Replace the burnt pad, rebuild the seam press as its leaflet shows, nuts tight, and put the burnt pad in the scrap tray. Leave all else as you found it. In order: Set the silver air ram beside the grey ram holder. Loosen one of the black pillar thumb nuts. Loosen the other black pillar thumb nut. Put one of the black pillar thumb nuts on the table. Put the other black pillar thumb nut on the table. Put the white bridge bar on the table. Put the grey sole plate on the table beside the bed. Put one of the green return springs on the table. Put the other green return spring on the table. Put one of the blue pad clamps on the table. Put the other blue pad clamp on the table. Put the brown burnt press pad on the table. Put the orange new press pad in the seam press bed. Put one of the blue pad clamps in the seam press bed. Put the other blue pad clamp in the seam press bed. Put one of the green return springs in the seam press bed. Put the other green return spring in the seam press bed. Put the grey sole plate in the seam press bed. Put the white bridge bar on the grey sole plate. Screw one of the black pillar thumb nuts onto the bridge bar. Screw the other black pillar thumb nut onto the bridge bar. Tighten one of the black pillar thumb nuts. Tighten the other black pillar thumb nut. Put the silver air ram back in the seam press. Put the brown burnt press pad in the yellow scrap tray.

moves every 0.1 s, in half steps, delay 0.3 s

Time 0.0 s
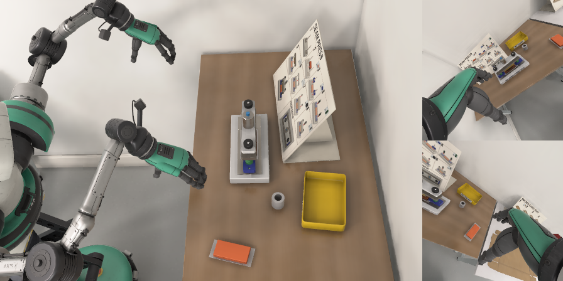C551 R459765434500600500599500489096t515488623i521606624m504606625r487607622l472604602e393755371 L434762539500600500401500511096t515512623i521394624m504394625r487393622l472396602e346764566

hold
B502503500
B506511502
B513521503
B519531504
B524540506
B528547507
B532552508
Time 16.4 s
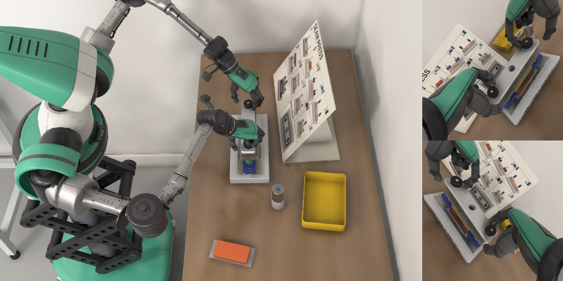C551 R501818498500600500592501538051t515514624i523580626m506580625r490540566l478539559e437780414 L502819542499600500412499547051t515487624i524420625m506420625r490460566l478461560e417740600

R459502530500498500500i500493499m501492499 L494500546i498508500m501502500
R461500512i500498500m501488499 L481500534500500500500i498511500
R471498485m500487498 L469498509i499512500
R486498460i500501500m499491498 L463496482i500508500
R503500446i500501500m499495499 L466496461
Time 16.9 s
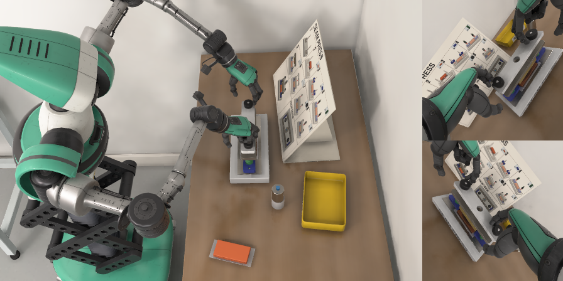C551 R495819502500600500592500538055t515514624i524579625m507588626r490540566l478539559e437780415 L502819551500600500411500547055t515487624i524413625m506420625r490460566l478461560e413744606

R518504439 L471498447i501499500
R531506447m499504502 L483502446i501496500m500499500
R538504461m499505502 L497506447i501495500
R537504487i499507501m500505501 L515508465m501490502
R529504517i500507501m500504501 L531508491i500497500m501490502
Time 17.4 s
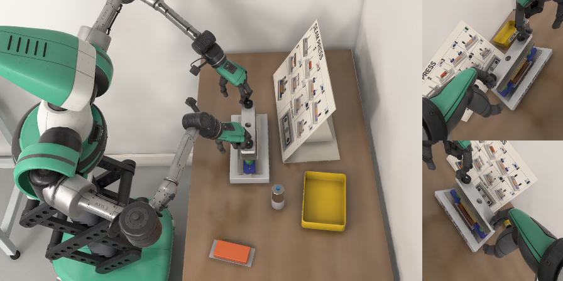C551 R491818494501600500592499539046t515514624i524577625m507572623r490540566l478539559e433780407 L493818547501600500411501546046t515487624i523426625m505426624r490460566l478461560e409741607

R512502543i501507500 L539504518m501490502
R498502560 L538500540m500493501
R480500568i502508500 L531502557500498500500
R463498571i505502500 L518502562
R456498546i503493501 L501500556m498505499
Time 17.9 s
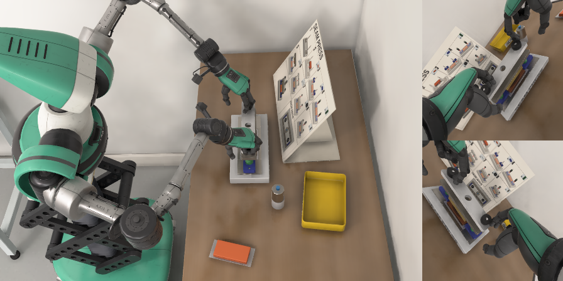C551 R498818491500600500593500537049t515514624i521577625m506579626r490540566l478539559e434780408 L496818539500600500412500547052t515486624i524420625m509418626r490460566l478461560e414739602

R454498518i502494500m502489498 L483500537i497511500m499505499
R469498483i500495500m501488498 L467498507i499512500
R488500459m500495499 L464498482i500507500m500503500
R505502446m500499500 L465502463
R520502438 L473502451
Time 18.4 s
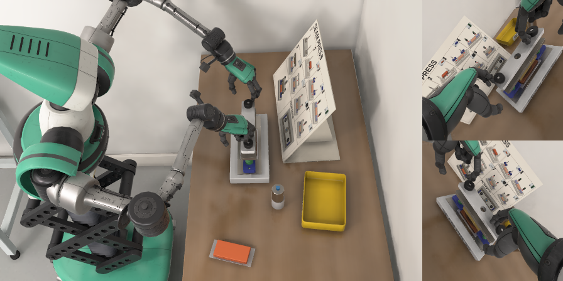C551 R492818504500600500592500538054t515514624i524583625m506582626r490540566l478539559e437780414 L500819553500600499411500546054t515487624i523418625m506417625r490460566l478461560e411745608

R533506445m499506502 L485502446i501497500
R540506462m498507502 L497506447i500496500m502495501
R537504487i500506501m499503501 L517508465i500496500m502490502
R531504515i500507501m499501500 L533508491m502489502
R514500542 L540504520m501490502
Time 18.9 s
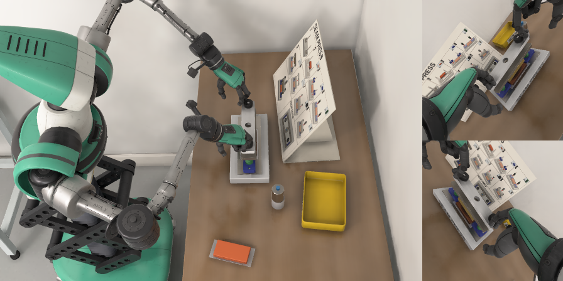C551 R492818492501600500592499539047t515514624i524575625m507578625r490540566l478539559e432780405 L492817545501600500411501546045t515487624i523424625m505429623r490460566l478461560e409740606

R499500558i501507500 L540500540m500492501
R480498568i502507500 L535502557m497496501
R463498573i504504500 L520502562m497504500
R455500550i504492500 L499500556m498505500
R456500522i502494500m502489499 L481498536i498510500m499505499
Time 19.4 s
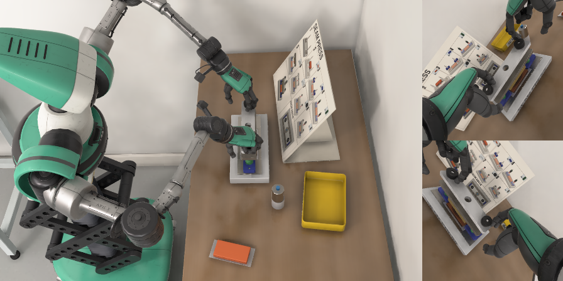C551 R499818492500600500593500536051t515514624i519580625m506580625r490540566l478539559e435780410 L499818541500600500412500547055t515486624i523420625m510412626r490460566l478461560e414741603

R469498483i501496500m501487499 L467496505i499510500m500504499
R486498456i500497500 L466496481
R505502444m500497499 L466502461i501501500
R522504436m498499500 L471502449i502497500
R536506443m499506501 L483502444i502495500
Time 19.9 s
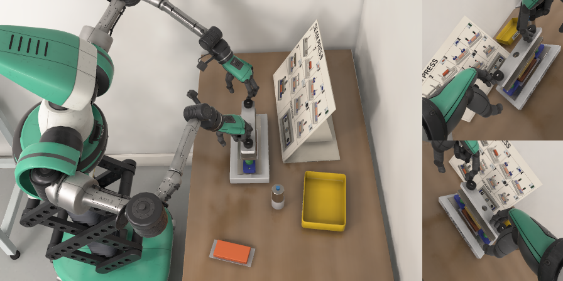C551 R491818502501600500592499538052t515514624i524581625m507580625r490540566l478539559e436780413 L498818553500600500411500546051t515487624i523422625m506419625r490460566l478461560e410745609

R540506462m499507501 L497506445
R537506487i499506501m499503501 L517508465i500498500m502491502
R527502517i500505500 L531506493m501492502
R510496543i500501500 L536500519m500497500
R495494556 L538496540m499498500
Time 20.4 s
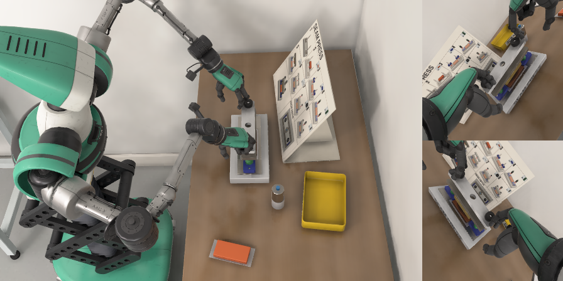C551 R495818489501600500592499539048t515514624i524576625m507578625r490540566l478539559e432780405 L491817541501600500411501546049t515486624i524421625m506425624r490460566l478461560e410740605

R480494564 L535498555
R466496567i503496500 L520500562m497507499
R456496546i502489500m501498499 L499500554m498507500
R454498518i501494500m502490498 L481498536i498509500m499503500
R469498483i501499500m501488498 L467496507i499510500m500501500
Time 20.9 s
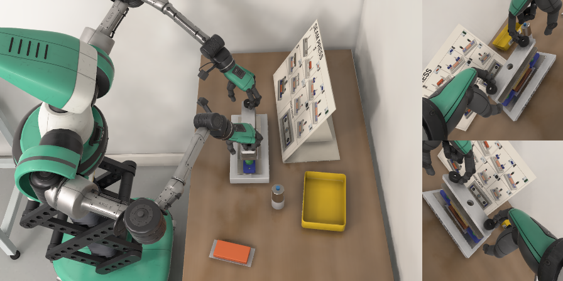C551 R498818496500600500593500537056t515514624i522589625m505582626r490540566l478539559e436780412 L501818544500600500412500547056t515486624i525417625m508414626r490460566l478461560e414743604

R486498458i500501500m501492499 L464498480
R503500444 L466500461i500503500
R520502436 L467502447i502499501
R531506445m499503501 L481502444i502495501
R538506463m499504501 L495504447i501496500m502494501
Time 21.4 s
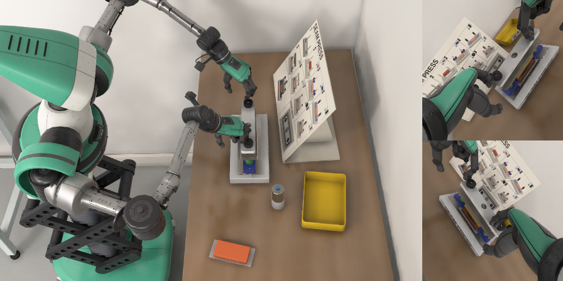C551 R490817500501600500592499539050t515514624i524579625m508578625r490540566l478539559e436780411 L496818552500600500411500546049t515487624i522425625m506421625r490460566l478461560e409745610

R537504487i500506501m499504501 L515508467m502490502
R533504517i500506501m499504501 L533506489i500498500m502490502
R528502549i500504500 L551502513m501490502
R522502564i501504500 L560500524
R511502553 L544502524
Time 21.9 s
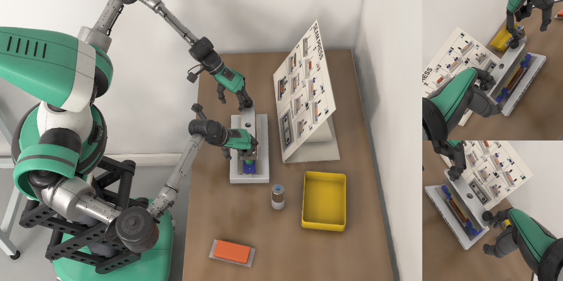C551 R496818489500600500592500538048t515514624i523577625m507577625r490540566l478539559e432780405 L492817540500600500411500546048t515486624i524421625m506425624r490460566l478461560e412740604

R502500526 L517500512m499502500
Ri500498500 Lm499504500
Lm499504499
hold
Ri500499500
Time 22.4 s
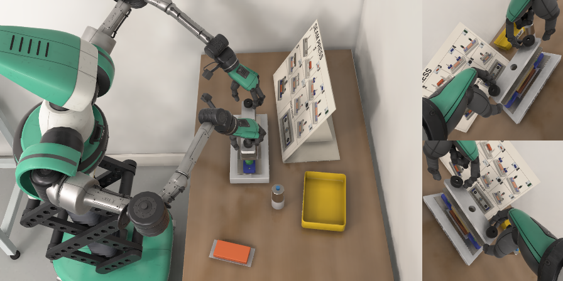C551 R501819500500600500592500538052t515514624i524582626m506580625r490540566l478539559e437780415 L503818543499600500412500547054t515486624i524420626m507416626r490460566l478461560e417743602

R502502502 Lm500501500
R502502500
hold
hold
hold
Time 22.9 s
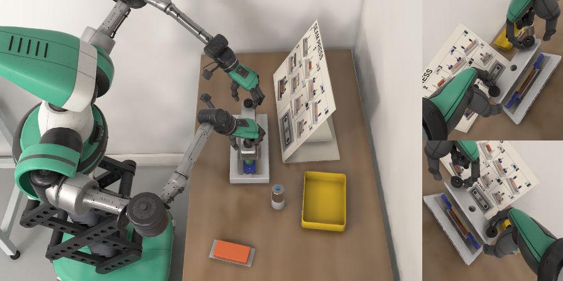C551 R501818499500600500592500538051t515514624i524580626m506580625r490540566l478539559e437780415 L503818543500600500411500547052t515487624i524420626m506420625r490460566l478461560e417743602

hold
R486498497 L489500507
R472496495 L480498518
R467494511 L489498533
R463494529 L500500544
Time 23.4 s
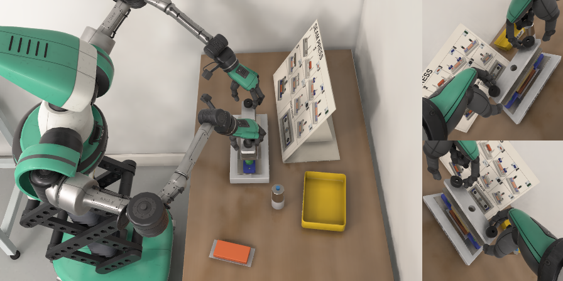C551 R501819499500600500592500538051t515514624i524580626m506580625r490540566l478539559e437780415 L503818543500600500411500547051t515487624i524420626m506420625r490460566l478461560e417743602

R459496530i499495500m501492499 L494500546i498508500
R460498514i500498500m501487498 L479500534i498510499
R471498485m500485498 L467500509i499510499
R488500459m499490498 L462498482i500506499
R505502444i500501500m499494499 L464498460
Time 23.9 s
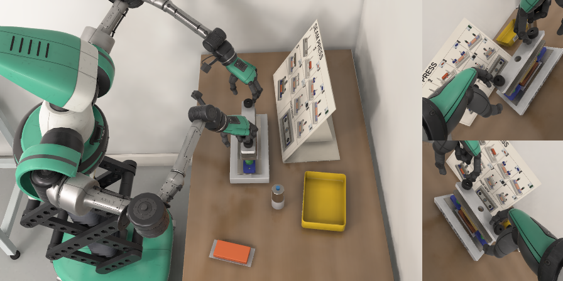C551 R494818503500600500592500538055t515514624i523579626m507587626r490540566l478539559e437779414 L501818552500600500411500546053t515487624i523416626m506420625r490460566l478461560e412746607

R520504436500502502500m499499500 L467500447
R533506445m499505502 L483504444i502497501
R538506461m499506501 L499506448i501496501m502494502
R537506489i500507500m500505501 L519508468i500496501m502491502
R528502519i500506500m500504501 L531506493i500497500m501491502
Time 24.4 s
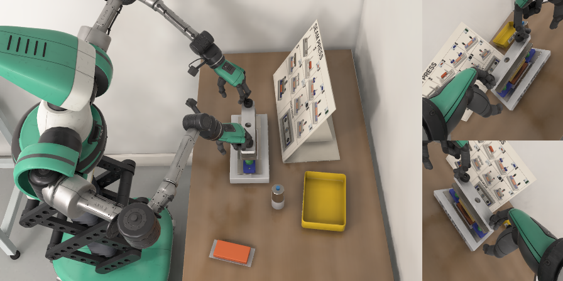C551 R492817493501600500592499539045t515514624i524574625m507573624r490540566l478539559e433780407 L492817546501600500411501546046t515487624i523425624m505427624r490460566l478461560e408744609

R514498547i500502500 L536502519m500493501
R504496561 L536498542
R513496551 L533500557m498499500
R526494526i501493500 L519502558m498507499
R519492508 L502502548i498508500m499507499
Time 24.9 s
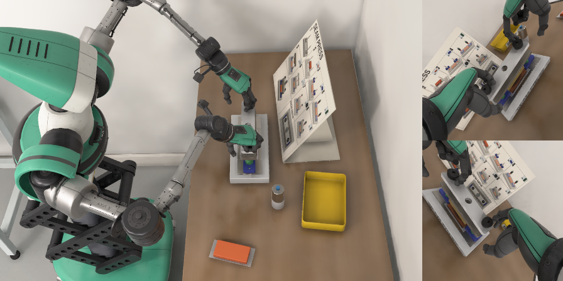C551 R499818494500600500593500538054t515514624i522586625m506579625r490540566l478539559e435780409 L498817541500600500412500547055t515486624i524420625m509412626r490460566l478461560e414742604

L483502531i498512500
R498498498 L469500505i499509500m500503500
L463498482i500505500
L463498462i501501500
L469500451i502496501
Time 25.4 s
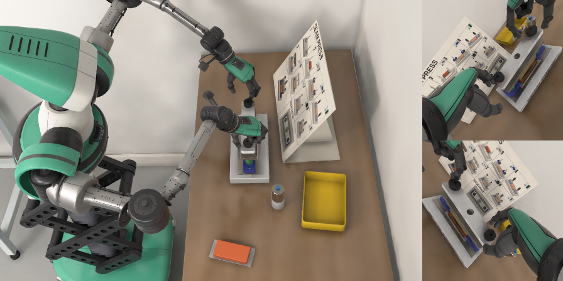C551 R503817500500600500592500538051t515514624i524579625m506580626r490540566l478539559e438779417 L499818553500600500411500546052t515487624i523421625m506419625r490460566l478461560e411747609

L481502446i501494501
L493506447m502494501
L516508463i500498500m502488502
L533508489m501488502
L545506516m501492501
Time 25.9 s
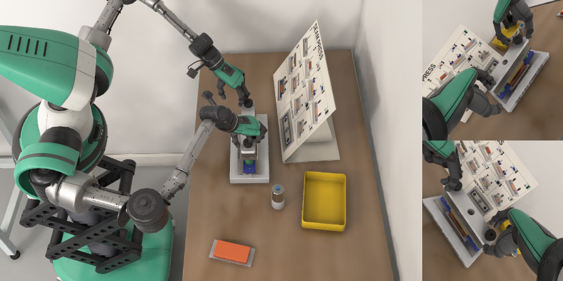C551 R502817500500600500592500538051t515514624i524579625m506580626r490540566l478539559e438779416 L491817543501600500411501546046t515486624i524422626m505429623r490460566l478461560e409743608

L549502533m500496501
L546500520m498502500
L537496495m499504500
L521496486m499505499
hold
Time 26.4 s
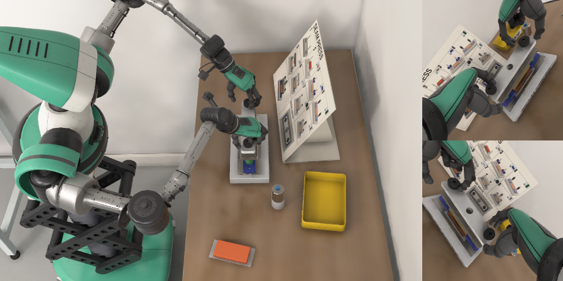C551 R503817499500600500592500538051t515514624i524579625m506580626r490540566l478539559e438779416 L501818543500600500412500547055t515487624i524419626m508414626r490460566l478461560e415743604

hold
Lm500501500
hold
hold
L498498500
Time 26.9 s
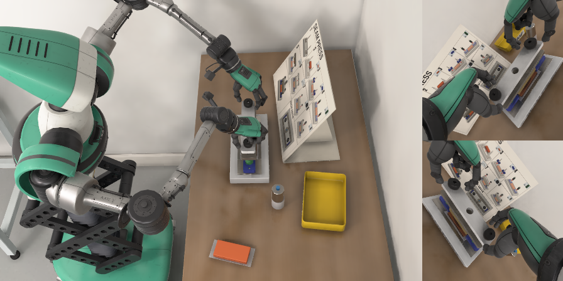C551 R503817499500600500592500538051t515514624i524579625m506580626r490540566l478539559e438779416 L505817541500600500412500547052t515487624i524420626m506419625r490460566l478461560e419744601

R498498500
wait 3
R502502500t500502500i500497500m500497500 Lt500497500i500503499m500502500
Rt500508500i500492500m500491500 L500500500t500492500i500509500m500508500
Rt500511500i500488500m500488500 Lt500488500i500512500m500512500
Rt500511500i500488500m500487500 Lt500489500i500512500m500512500
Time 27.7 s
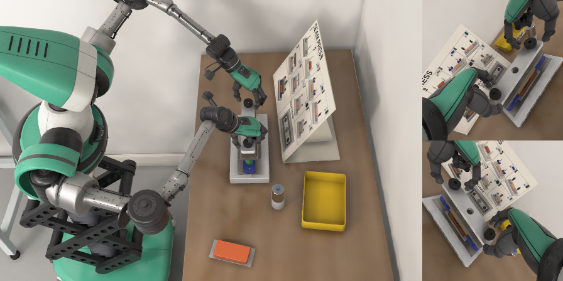C551 R503817499500600500592500538051t515514624i524579625m506580626r490540566l478539559e438779416 L505817542500600500411500547052t515487624i524420626m506420625r490460566l478461560e418744601

Rt500510500i500489500m500492500 Lt500490500i500508500m500512500
Rt500509500i500494500m500494500 Lt500491500i500506500m500505500
Rt501503499i499498499m500497498 Lt500498499i499502499m500501499
Rt502510497i498495498m500494497r500500498l501500498 Lt501490497i499505498m500504498r500500498l501500498
R500492500t502517494i498491496m500490495r500500497 L500492500t501483494i498509497m499508496r500500497
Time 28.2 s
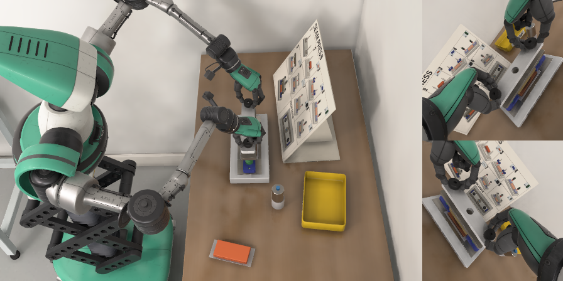C551 R503817500500600500592500538027t515525625i524566626m506566626r490540566l478539559e438779416 L505817542500600500411500547027t515475625i524434626m506433626r490460566l478461560e418744601

R498482498t502518494i499490497l501501497 L500482500t501481494i499510497l501500497
R491472491500502500500t502520494i499489497m499489496r500500497 L499472508t501481494i499512497m499510496r500500497
R480472478r500500497l501500498 L498474522500498500500r500500497l501500497
R460488454500506500500r500500497l500500498 L499492550500494500500
R444512434500508500500r500500497l500500498 L501518574500492500500t502481495m500509497r500500497l500500498
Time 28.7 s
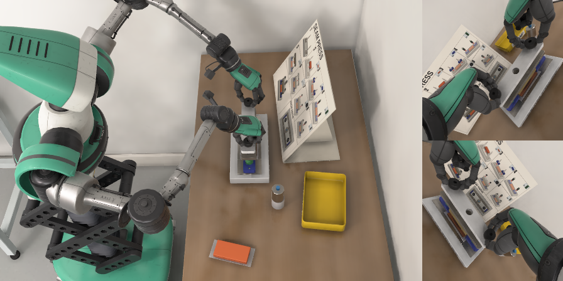C551 R503815499500600500592500538024t515526624i524565625m507565625r490540563l479539557e438778416 L505816542500600500411500546024t515474624i524434625m506434625r490460564l479461557e418744601

R438540430500508500500 L502546585500492500500i498510497l500500498
R440558434500508502500r500501497l500501498 L502562587500492500500r499500497l500500498
R442572434500508502500 L502572589500492500500
R444578430500508502500 L502570587500492500500
R444578430500508502500t501520495r499501499l500501498 L502572585502492500500r500499499l500499499
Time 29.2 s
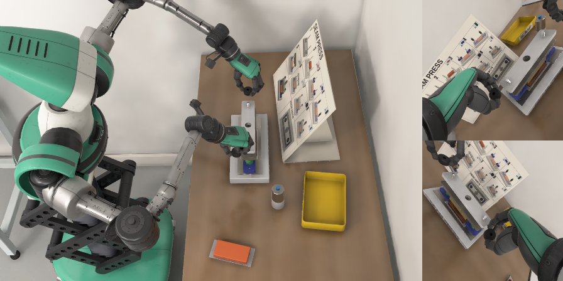C551 R492816487501600500594499533024t515526624i524565625m506564625r490540559l479540554e431779402 L505817556500600500409500542024t515474624i524435625m506435625r491460559l479461554e413748608

R446576431500508500500 L502572583502492500500
R446576433498508500500 L500574582500492500500
R450574437498506502500r500501499 L500570580500492498500r500499499l500499499
R459566450500506502500 L500562564500492498500
R469556465 L500552544
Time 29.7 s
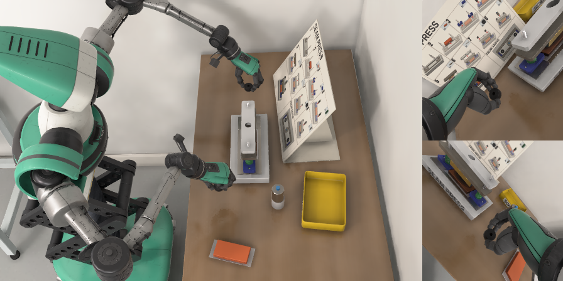C551 R477836469501600501597499526024t515525624i524565625m506564625r490542557l478542551e414786385 L506837579499600500406499535024t515474624i524435625m506435625r490460557l479460552e410759615

R484538482 L500536520502498500500r500498499l500499500
R495524493 L499520506
L500508498
R500502500
hold
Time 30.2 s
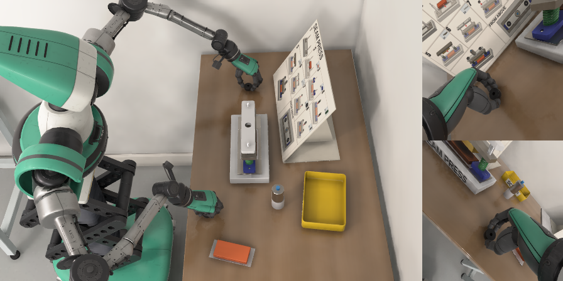C551 R468852457500600500598500522024t515525624i524565625m506564625r490542556l478542551e402790378 L506852593500600500405500531024t515474624i524435625m506435625r490458556l478459551e410766616

hold
Rt501510498i499495499m500495499 Lt501490498i499505499m500504499
R500500500t500501500i500500501m500499500 L498500500t500499500i500500501m500501500
Rt500499500i500501500m500501500 L498498500t500501500i500499500m500499500
R500498500t500499500i500501500m500502500 L500496500t500501500i500498500m500498500
R500496500t500498499i500502499m500502499 L500494496t500502499i500498499m500498499
R502492500t500498500i500503500m500503500 L501488490t500502500i500497500m500497500
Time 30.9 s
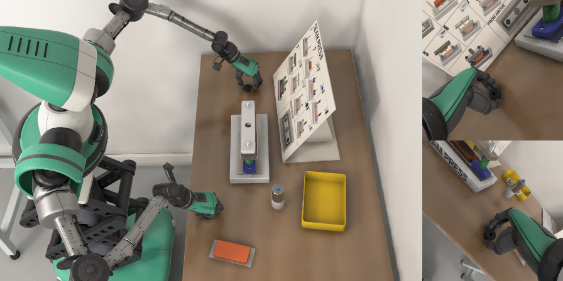C551 R468853457500600500598500522025t514525624i524565626m506565626r490542556l478542551e402790378 L506853593500600500405500530026t515475624i524435626m506434625r490457556l478458551e410766616

R510480505t500492500i500509500m500509500r500500503l500499503 L498474474500498500500t500508500i500491500m500491500r500501504l501502502
R521468512500498500500t501489500i500513500m500513500r500499504 L498458458500494500500t500512500i500486500m500486500l500501503
R540454522500494500500t501492500r500497504l501498506 L498438438500492500500t500515500i500484500m500484500r500502507l501502506
R555444529500492500500r500499505l500499504 L499426422500492500500t500510500l500500504
R567438534500492500500i499502500l500500503 L500420416500492500500r499499503l500500502e509438473
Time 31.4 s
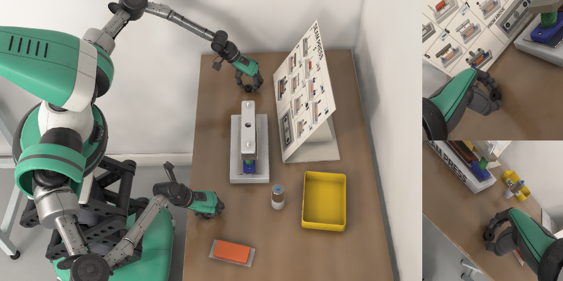C551 R468851458500600500598500522035t514521624i524570626m506570625r490542557l478541551e402790378 L506850591500600500405500530035t515479624i524430626m506429625r490457557l478459551e410764616

R569438535500492500500r500500504l500500502 L498420417500492500500r500500502l500500502e509438469
R567438534500492498500r500500502 L496418415500492502500r500500502e509440465
R559442532500492498500m501500500r500500502 L496422413498492502500
R546454524500492500500l501500501 L498434417498492500500r500501501l500500501
R533468517r500500501 L500450420500492500500r500501501e518468463
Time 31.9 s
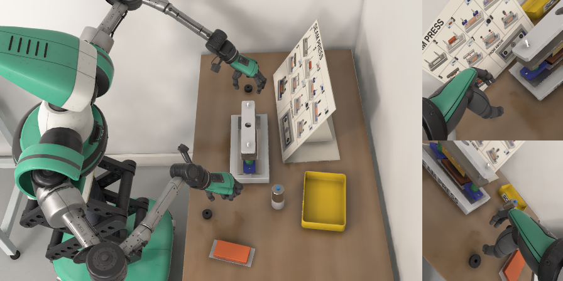C551 R483837465499600500596501528053t515512624i524581625m506581625r490541564l478540557e414786385 L505831571500600501403500523065t515493624i524414626m506414625r490458564l478460557e411749610

R517482510 L499472409500490502500e531488465
Rl500499501 L498492397500488502500l501501501e545508466
L496500389500488500500e552518463
R500502500 L494504391500490498500e552522461
L495510407500492498500e550530464
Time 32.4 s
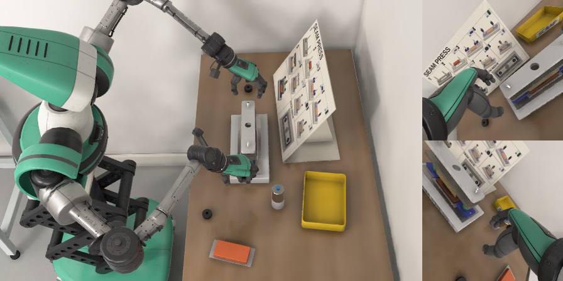C551 R494826471499600500594501533053t515512624i523581625m507581625r490540566l479540559e423783393 L505816548500600500401500515065t515494624i524414626m506413625r490460566l478460559e416739600

L499512430498492500500e543532470
L500522460e528526481
L499526486
L500518498
hold
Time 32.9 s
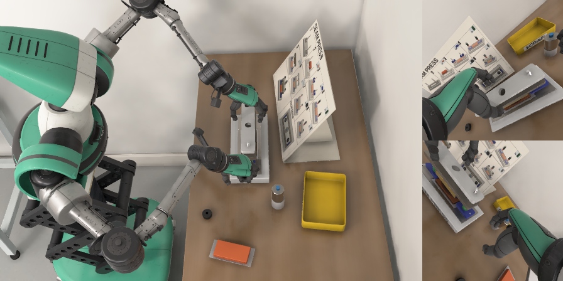C551 R494826471500600500594500533053t515512624i523581625m507581625r490540566l479539560e423783393 L504818523500600500400500505065t515494624i524414626m506413625r490460566l479461560e429746590

hold
hold
L500500500t500496500i500502499m500503500
L500502500t500491500i500507499m500508500
Lt500487500i500512500m500512500
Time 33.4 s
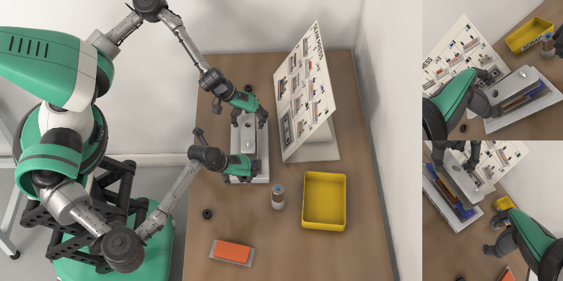C551 R494826471500600500594500533053t515512624i523581625m507581625r490540566l479539560e423784393 L504821521500600500400500505065t515494624i524414626m506413625r490460566l479461560e431748589

L500500500t500488500i500513500m500512500
Lt500490500i500512500m500512500
Lt500502500i499500500m500501500
Lt501492498i499504499m500503498r500500499l500500499
Lt502480496i499509498m500508497r500500497l500500497
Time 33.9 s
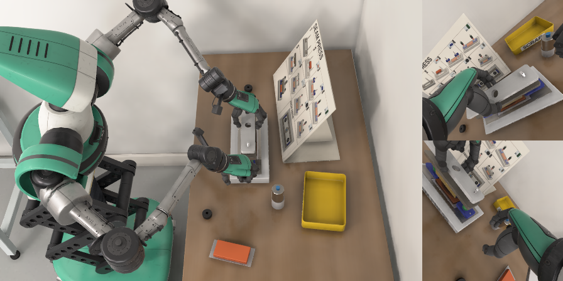C551 R494826471500600500594500533053t515512624i523581625m507581625r490540566l479539560e423784393 L504822521500600500400500505042t515482624i524425625m506425625r490460566l479461560e431748589

Lt502471493i499514497m500513496l501500497
Lt502473493r500500497
L500492498t502472492i498516496m500515495r500500497l501499497
L500482498
L500460500r500500497l500500498
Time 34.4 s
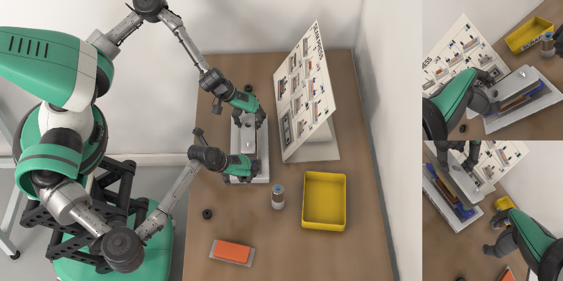C551 R494826471500600500594500533053t515512624i523581625m507581625r490540566l479539560e423784393 L504822521500600500400500505038t515480624i524427625m506427625r490460563l479461557e431748589

L495444506r500500497l500500498
L486452525
L477472550
L467488575i498515497m499514496r500499498l500499499
L459496589
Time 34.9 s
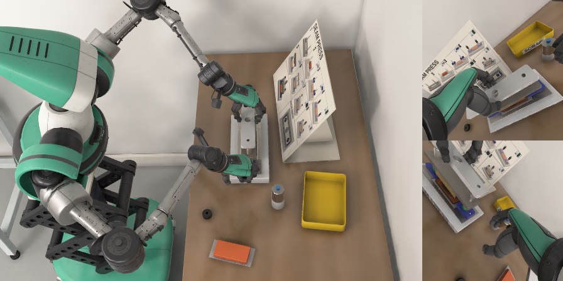C551 R494826471500600500594500533053t515512624i523581625m507581625r490540566l479539560e423784393 L503814521500600500400500505038t515480624i524427625m507427625r491460559l479460553e429745590

L455506594e434536580
L453520594r499499499l500499499
L458542588
L462562581
L465572577r500498499
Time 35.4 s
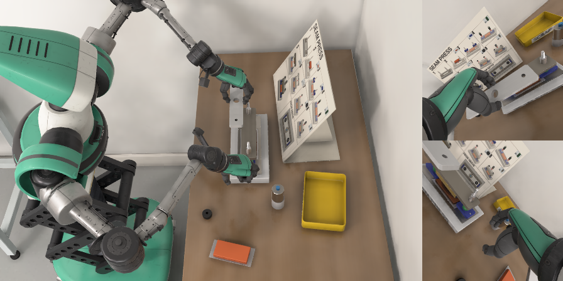C551 R495826471500600500594500533053t515512624i523581625m507581625r490540566l479539560e423783393 L494813543500600499400500505038t515480624i523427625m506427625r491459557l479459552e416749607

L465574575
L465574577
L465572577
L465570577
L465564573
